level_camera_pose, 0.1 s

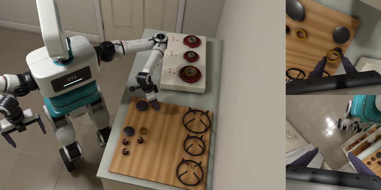R -515 1169 636, 0 100 0, 87 0 50, 128. L 81 1371 967, 28 96 6, -22 1 97, 59. Base. Camera 1452, 0 80 60, 100 0 0
R371792409500600500587500550128 L520843492528596506478501597059 B500500500

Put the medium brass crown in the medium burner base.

L527840503528596508473500596050
